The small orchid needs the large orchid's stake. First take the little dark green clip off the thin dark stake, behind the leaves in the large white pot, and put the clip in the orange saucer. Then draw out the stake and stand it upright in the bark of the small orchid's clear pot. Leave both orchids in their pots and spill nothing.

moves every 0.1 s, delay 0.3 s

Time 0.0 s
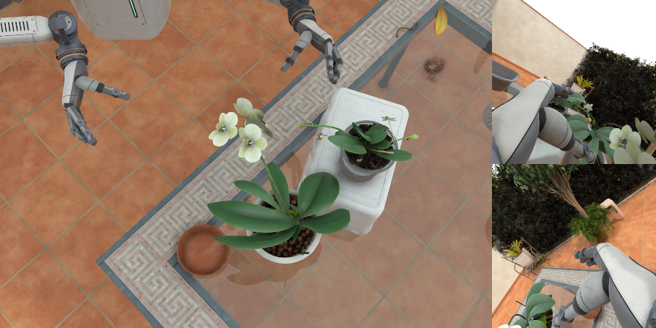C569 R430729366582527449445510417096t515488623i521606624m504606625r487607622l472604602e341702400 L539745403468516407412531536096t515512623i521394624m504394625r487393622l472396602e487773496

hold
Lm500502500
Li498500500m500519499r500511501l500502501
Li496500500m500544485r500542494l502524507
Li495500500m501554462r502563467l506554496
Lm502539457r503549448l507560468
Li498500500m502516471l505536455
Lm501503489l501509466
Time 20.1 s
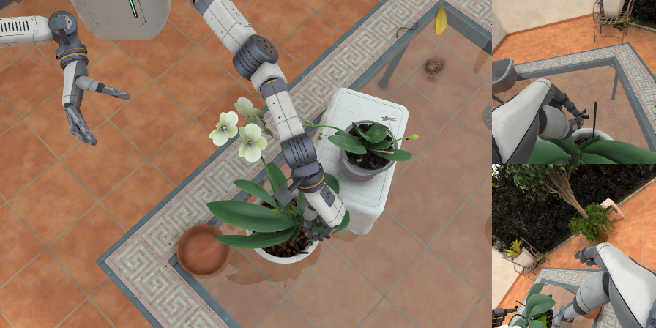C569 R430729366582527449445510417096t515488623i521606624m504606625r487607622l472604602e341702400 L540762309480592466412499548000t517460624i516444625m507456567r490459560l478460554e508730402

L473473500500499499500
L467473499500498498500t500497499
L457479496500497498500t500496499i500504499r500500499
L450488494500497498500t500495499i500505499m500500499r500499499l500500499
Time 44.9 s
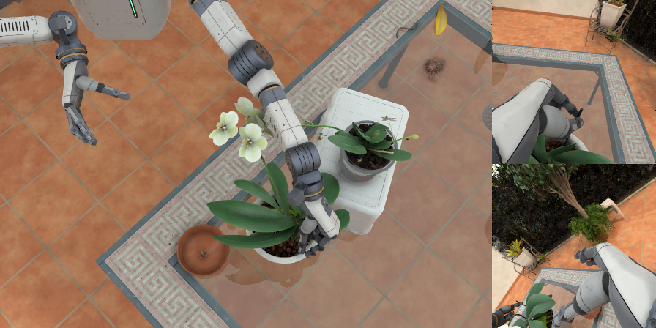C569 R430729366582527449445510417096t515488623i521606624m504606625r487607622l472604602e341702400 L537766301465577447411490544000t516460625i516446626m506455563r490457556l478458551e505732401

L500495499
L501491499
L500488499
L500483499t501491497
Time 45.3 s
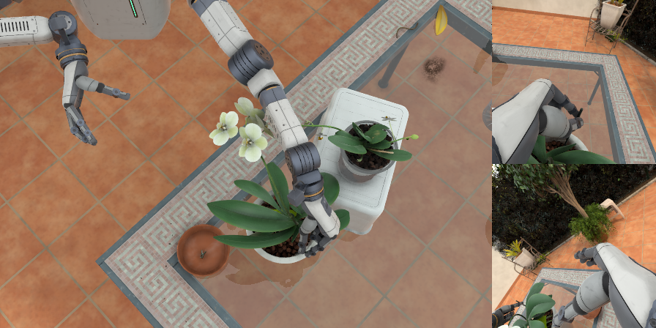C569 R430729366582527449445510417096t515488623i521606624m504606625r487607622l472604602e341702400 L537765301465577447411490544000t516460625i516446626m506455563r490457556l478458551e505731401

L500480498499499500500
L500476498498499500500
L501474498498499500500
L501472498498499500500
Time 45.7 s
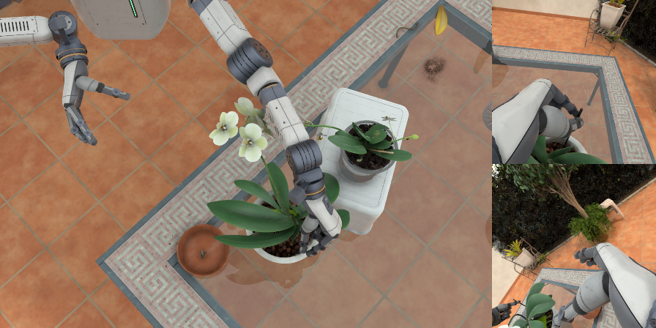C569 R430729366582527449445510417096t515488623i521606624m504606625r487607622l472604602e341702400 L537759300465577446411490544000t515460625i516446626m506455563r490457556l478458551e505727400

L500471497498498499500
L500471497498498499500
L500473497498499500500
L500484499
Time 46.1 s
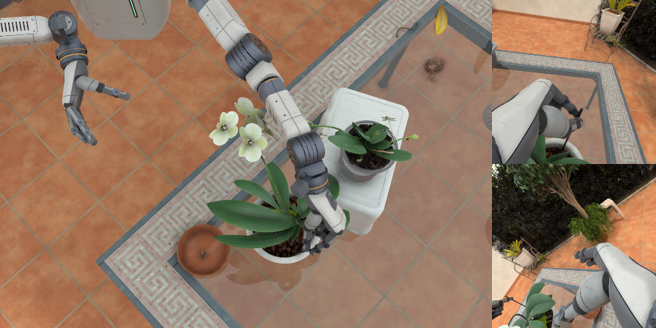C569 R430729366582527449445510417096t515488623i521606624m504606625r487607622l472604602e341702400 L537748299466575444410491543000t515460625i516446626m506455563r490457556l478458551e504721399

hold
L501500499
Re500500500
hold
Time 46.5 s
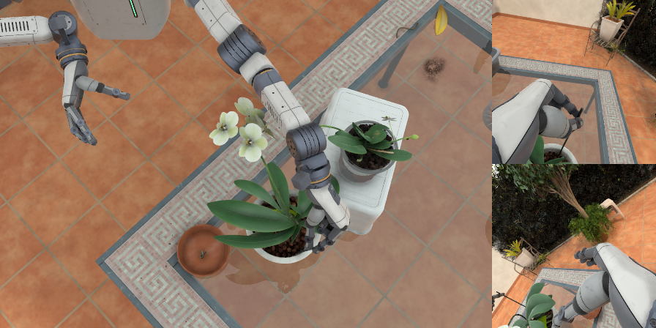C569 R430729366582527449445510417096t515488623i521606624m504606625r487607622l472604602e341702400 L537739299467574441409492541000t515460625i516446626m506455563r490457556l478458551e500714397

hold
hold
hold
hold
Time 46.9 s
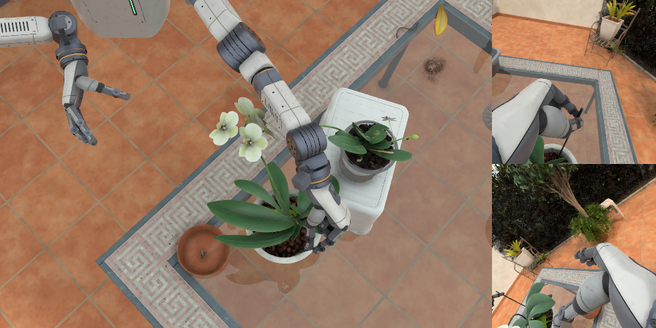C569 R430729366582527449445510417096t515488623i521606624m504606625r487607622l472604602e341702399 L537739298467574442409492541000t515460625i516446626m506455563r490457556l478458551e500712397

Le508513503
hold
hold
hold
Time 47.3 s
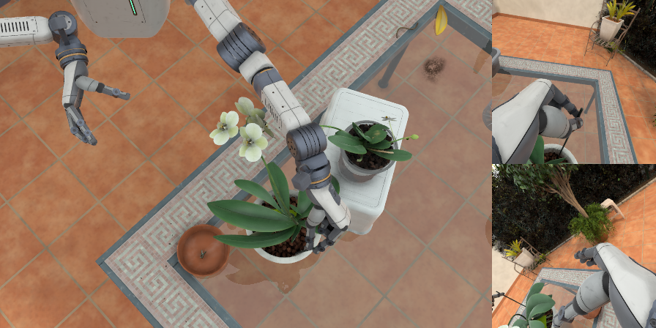C569 R430729366582527449445510417096t515488623i521606624m504606625r487607622l472604602e341702399 L537739298467574442409492541000t515460625i516446626m506455563r490457556l478458551e500712397

hold
hold
hold
hold
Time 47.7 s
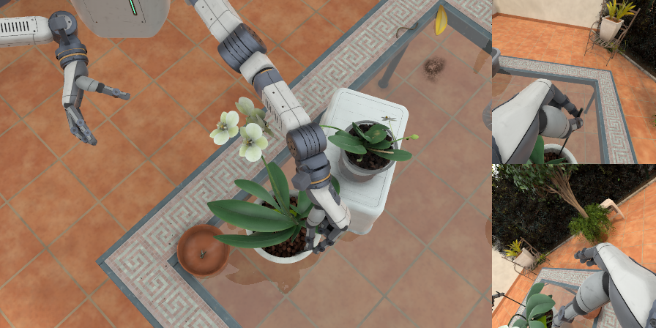C569 R430729366582527449445510417096t515488623i521606624m504606625r487607622l472604602e341702399 L537739298467574441409493541000t515460625i516446626m506455563r490457556l478458551e501713397

hold
hold
hold
hold
